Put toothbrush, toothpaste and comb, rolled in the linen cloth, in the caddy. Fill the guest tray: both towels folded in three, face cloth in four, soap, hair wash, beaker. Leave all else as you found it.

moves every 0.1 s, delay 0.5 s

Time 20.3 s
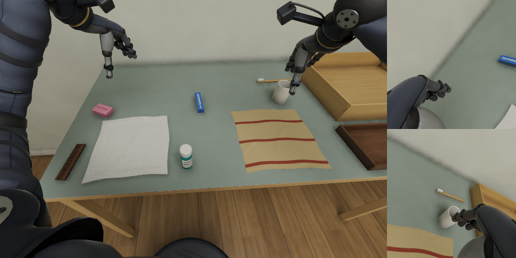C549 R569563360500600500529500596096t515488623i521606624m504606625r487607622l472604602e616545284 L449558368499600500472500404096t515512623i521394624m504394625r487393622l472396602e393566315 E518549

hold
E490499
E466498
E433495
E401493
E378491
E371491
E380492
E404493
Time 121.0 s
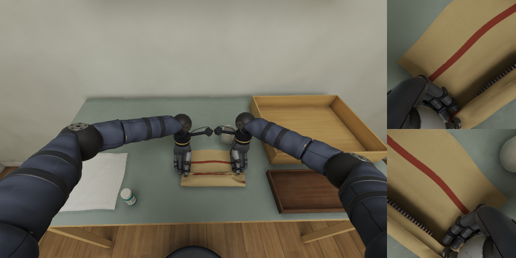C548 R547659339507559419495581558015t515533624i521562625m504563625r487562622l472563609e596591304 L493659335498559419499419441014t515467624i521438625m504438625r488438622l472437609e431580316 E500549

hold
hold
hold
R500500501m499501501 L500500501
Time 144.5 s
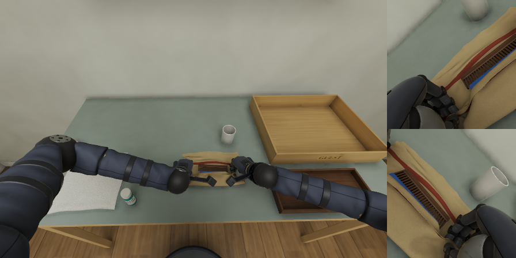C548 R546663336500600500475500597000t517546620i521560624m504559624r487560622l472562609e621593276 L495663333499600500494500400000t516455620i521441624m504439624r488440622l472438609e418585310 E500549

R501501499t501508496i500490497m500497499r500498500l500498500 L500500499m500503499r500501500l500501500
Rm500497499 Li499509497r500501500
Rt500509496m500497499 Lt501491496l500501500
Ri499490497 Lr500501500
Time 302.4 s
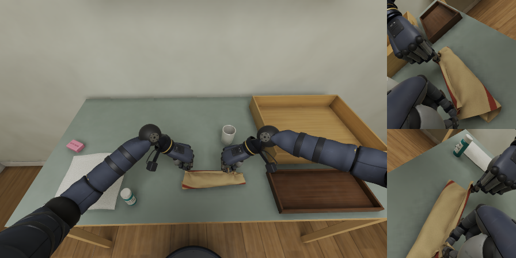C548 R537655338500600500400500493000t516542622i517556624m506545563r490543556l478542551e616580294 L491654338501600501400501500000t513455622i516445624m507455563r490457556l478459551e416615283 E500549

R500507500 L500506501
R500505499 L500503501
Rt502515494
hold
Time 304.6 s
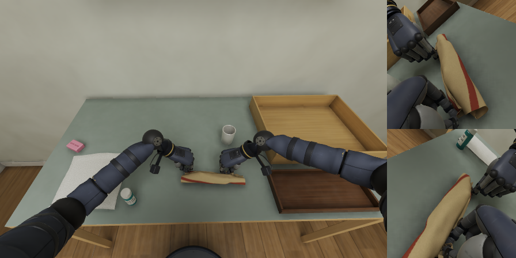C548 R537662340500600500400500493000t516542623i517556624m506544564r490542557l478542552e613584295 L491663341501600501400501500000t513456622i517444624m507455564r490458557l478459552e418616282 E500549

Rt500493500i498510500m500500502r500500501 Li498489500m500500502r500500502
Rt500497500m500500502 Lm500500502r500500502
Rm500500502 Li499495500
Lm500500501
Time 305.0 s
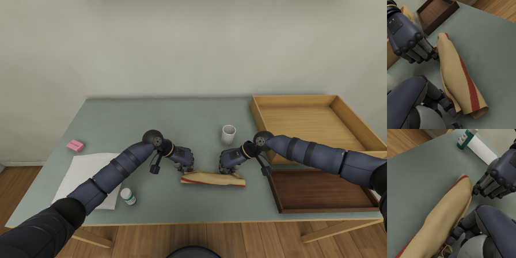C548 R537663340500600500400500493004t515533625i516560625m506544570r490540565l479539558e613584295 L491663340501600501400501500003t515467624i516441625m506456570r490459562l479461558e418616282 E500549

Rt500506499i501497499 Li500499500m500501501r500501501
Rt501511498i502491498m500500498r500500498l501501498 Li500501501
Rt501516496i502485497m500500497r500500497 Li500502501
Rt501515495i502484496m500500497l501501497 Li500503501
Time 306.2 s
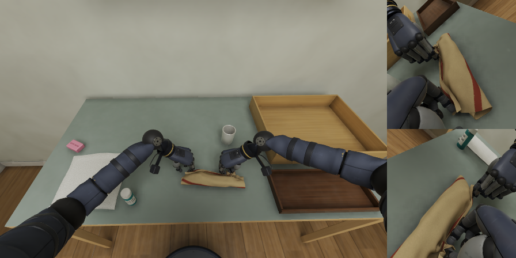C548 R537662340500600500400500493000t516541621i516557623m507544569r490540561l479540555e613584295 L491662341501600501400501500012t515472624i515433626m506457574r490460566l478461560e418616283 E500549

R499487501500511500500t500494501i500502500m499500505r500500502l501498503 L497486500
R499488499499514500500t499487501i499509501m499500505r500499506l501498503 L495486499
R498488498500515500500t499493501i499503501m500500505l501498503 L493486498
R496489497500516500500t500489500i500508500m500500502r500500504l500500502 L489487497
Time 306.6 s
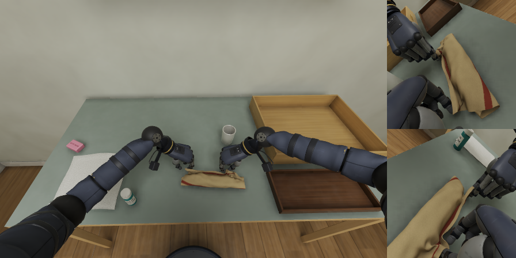C548 R537658342500600500400500493000t515537623i516561625m507544566r490541559l479541553e614581296 L491658342501600501400501500011t515472624i515435625m506457574r490460566l478461560e418614284 E500549

R496489496500516500500t500498500i500501500m500500502 L487487496
R495489496500516500500t500492500i500508500l500501501 L487488496
R494490496500517500500t500498500i499502500l500500501 L487488496
R494491495500517500500t500492500i500507500l500500501 L487488496
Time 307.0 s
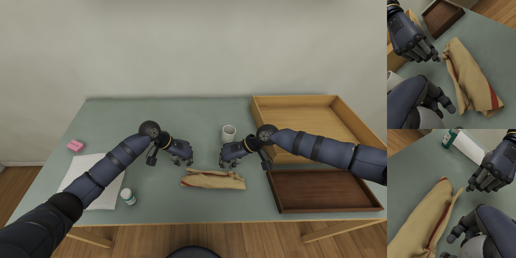C548 R536653342500600500400500509012t515528624i515567625m506543572r490540563l479539557e617578294 L489652343501600501400501500011t515472624i515435625m506457574r490460566l478461560e415613285 E500549

R494493495500516500500t500499500i500501500 L487489496
R494494496500516500500t500493500i500507500 L488492496499500501500
R495495496500516500500t501498500i500502500 L489493497
R495496496500516500500t500493500i500506500 L490493497
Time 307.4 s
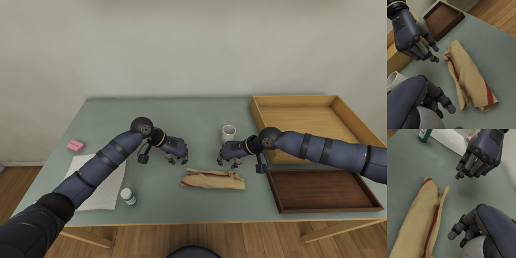C548 R535648340500600500405500533022t515521625i515573626m506543574r490540566l479539559e620575292 L484647341501600501400501500011t515472624i515435625m506457574r490460566l478461560e410611284 E500549

R495497496500517500500t500498500i500501500 L490493496
R494497496500517500500t500494500i500506500e497509499 L490494495
R495497496500516500500t500498500i500503500 L490494496
R495497496500516500500t500494500i500506500 L490494496
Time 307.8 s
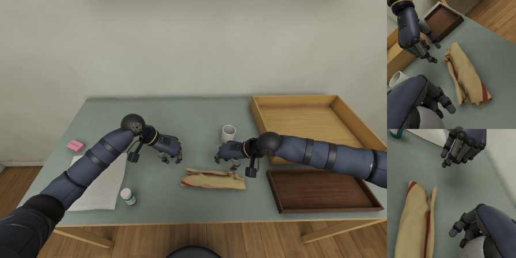C548 R532645338500600500416500554030t515516625i515578626m506543574r490540566l479539559e621577290 L478642339500600501400500500011t515472624i515435625m506457574r490460566l478461560e406609282 E500549

R494498495500516500500t500497500i500503500 L490495495
R494498495500516500500t500494500i500505500 L491495495
R495497495500517500500i500504500 L491495495
R495497495500517500500t500494500i500505500 L491496495
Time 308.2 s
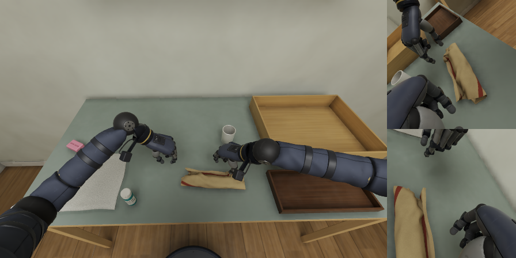C548 R530643336500600500432500573037t515511625i515583626m506543574r490540566l479539559e620581289 L474640337500600501400500500011t515472624i515435625m506457574r490460566l478461560e402608281 E500549

R495498495500516500500t500495500i500505500 L492496494
R494499495500516500500t500495500i500504500 L491497494
R494499494500516499500t500496500i500504500e485512507 L491497495
R495499495500514499500e486509508 L493498496
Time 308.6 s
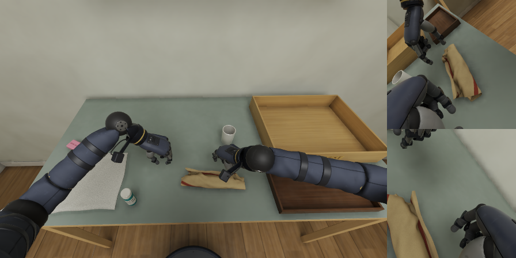C548 R528642334500600500452500588045t515506625i515588626m506543574r490540566l479539559e616587289 L470637335500600501400500500011t515472624i515435625m506457574r490460566l478461560e399607278 E500549

R496499496500511499500t500498500i500502500 L494499496
R497500497500509500500 L495499497
R498500498500506500500 L497499498
hold
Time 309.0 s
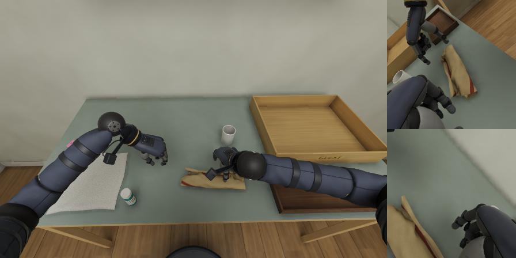C548 R526642332499600500475500597054t515500625i515594626m506543574r490540566l479539559e611593291 L466636333500600500400500500011t515472624i515435625m506457574r490460566l478461560e395605276 E500549

L500500499
hold
hold
hold
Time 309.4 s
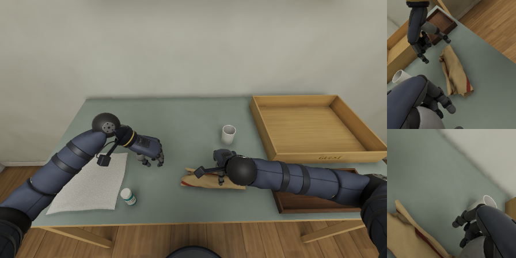C548 R524641330499600500491500600058t515497625i515597626m506543574r490540566l479539559e606596292 L463635331500600501400500500011t515472624i515435625m506457574r490460566l478461560e394605274 E500549

Rt500499500i501501500m500500504r500500501
Rt500496499i503504499m499501518r500496510l500500502
Rt500494499i505507499m498520540r498509538l501500523 L500500500
Rt500492499i505508499m498554545r496543553l498521545
Rm499554530r496561543l492555542
R500500499500501500500m500537509r499552517l492559521
Rm500519500r501529501l495543498
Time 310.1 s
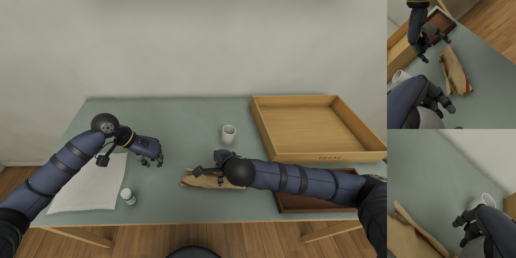C548 R524641330500600500492500600059t515496625i515597626m506543577r490540567l479539559e606596292 L463635331500600500400500500011t515472624i515435625m506457574r490460566l478461560e394605274 E500549

Rr501514498l500518493
Rl501508496
Rt500501500i500501500m500499500r500501499l500504498
R499502500m500499500
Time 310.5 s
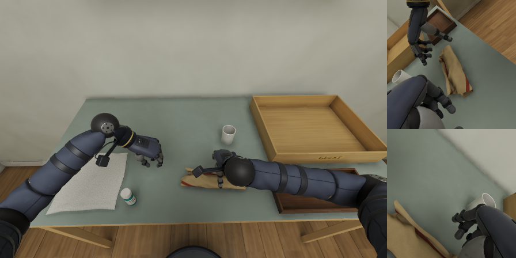C548 R524641330500600500492500600096t515488623i521604625m504594626r486586624l474574609e606596292 L463635331500600500400500500011t515472624i515435625m506457574r490460566l478461560e394605274 E500549

R498504500t500504501i500497500m500497500r500497500l500499501
R498507499i500497501m500496500r500497500
R498509499500501500500t500507501i500495500r500497500l500498501
R498512498500502500500i500495500m500495500r500495500l500498501
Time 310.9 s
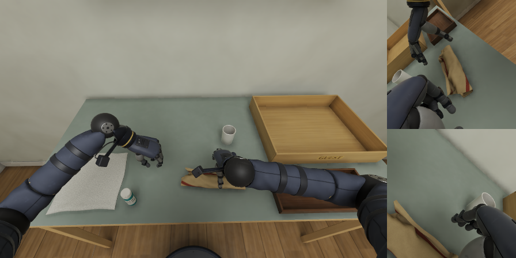C548 R524641330500600500493500600096t515488623i521604625m504606625r487607622l473602604e606596292 L463635331500600500400500500011t515472624i515435625m506457574r490460566l478461560e394605274 E500549

R497514497500502500500t500507501i500495500m500495500r500492500l500496502
R497514498500502500500t500505500i500495500m500495500r500495500l500494503
R497514498500502500500t500505500i500495500m500495500r500495500l500494503
R499513499t500504500i500495500m500495500r500495500l500493503
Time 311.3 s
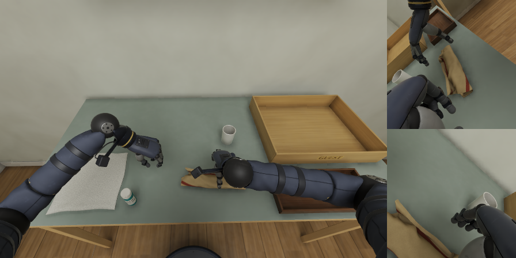C548 R523644330500600500493500600095t515492624i521602625m504602625r488603622l472602604e605598292 L463635331500600500400500500011t515472624i515435625m506457574r490460566l478461560e394605274 E500549

R499512499500501500500t500504500i500495500m500495500l500497501
R500512500m500495500r500496500l500498501
R500512500t500504500m500499500r500497500l500499500
R499511501t500501500m500498500
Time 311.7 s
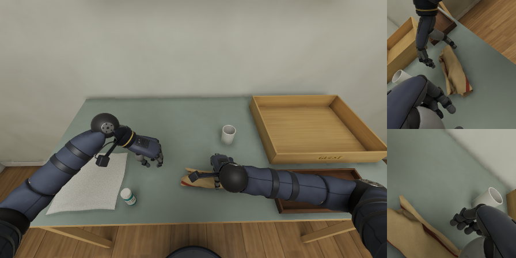C548 R522649329500600500496500600081t515500625i521594625m504597625r488596622l472597606e603601290 L463635331500600500400500500011t515472624i515435625m506457574r490460566l478461560e394605274 E500549

R499510501t500505500i500497500e498501501
R499509500t500499500i501500500m500498500
R500509500i500501500
R500508499
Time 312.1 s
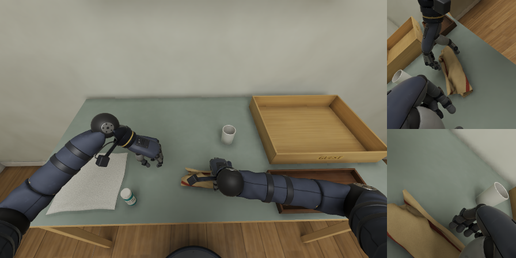C548 R522655329500600500498500600070t515504624i521589625m504590625r488590622l472590609e602603289 L463635331500600500400500500011t515472624i515435625m506457574r490460566l478461560e394605274 E500549

R500506499
R500505500
R500504500
hold
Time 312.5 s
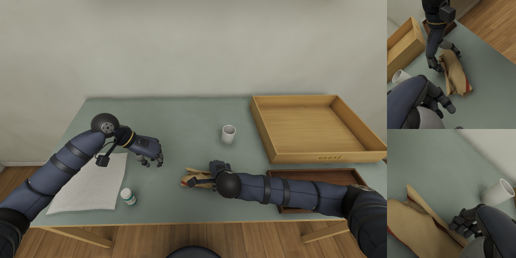C548 R521659329500600500497500600067t515507624i521587625m504589625r488589622l472591608e601604289 L463635331500600500400500500011t515472624i515435625m506457574r490460566l478461560e394605274 E500549

hold
hold
Rt500503500i500497500m500497500r500497500l500496501
Rt500505500i500495500m500495500r500495500
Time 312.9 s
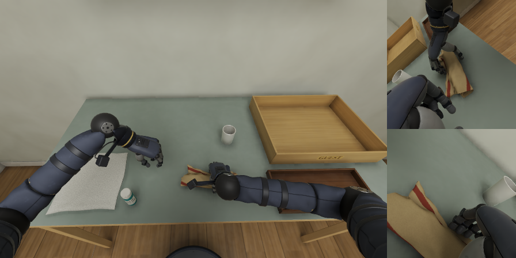C548 R521662329500600500497500600069t515505624i521589625m504589625r488589622l472591608e601605288 L463635331500600500400500500011t515472624i515435625m506457574r490460566l478461560e394605274 E500549

hold
Rt500504500i500498500m500499500r500495500l500495500
Rt500501500i500498500m500498500r500498500l500498500
Rt500504500i500495500m500495500r500495500l500496500
Rt500504500
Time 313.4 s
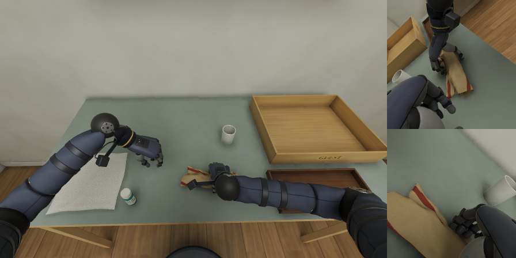C548 R521662329500600500498500600064t515507624i521586625m504586625r488586622l472588609e601605288 L463635331500600500400500500011t515472624i515435625m506457574r490460566l478461560e394605274 E500549

Rt501500500i501500500m499500500r500496500l500496500
Rt501507500i500497500m500498500r500496500l500495500
Rt501513498i500493499m500496499r500496500
Rt501518497i500490499m500495499
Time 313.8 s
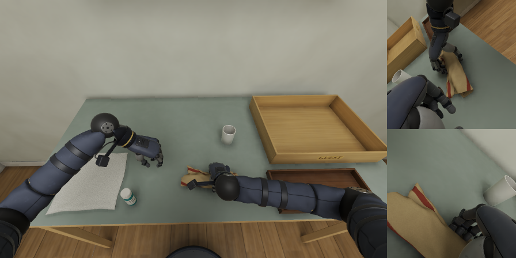C548 R521662329500600500498500600057t515511624i521583625m504583625r488582622l472584609e601605288 L463635331500600500400500500011t515472624i515435625m506457574r490460566l478461560e394605274 E500549

Rt501516497i500490499m500494499r500496500l500497500
Ri500490499m500494500r500496500l500496500
Rt500513498r500496500
Rt500514497i500489498m500494499r500497499l501497500
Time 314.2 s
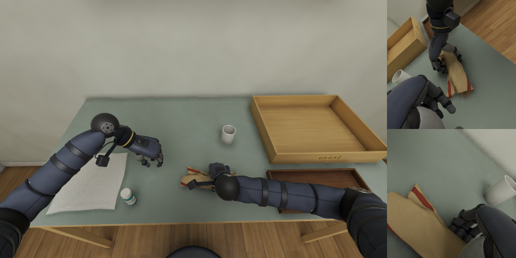C548 R521662329500600500498500600046t516518624i521578625m504579625r488576622l472578609e601605288 L463635331500600500400500500011t515472624i515435625m506457574r490460566l478461560e394605274 E500549

Rr500497499l501497500
Rt501515497
hold
hold
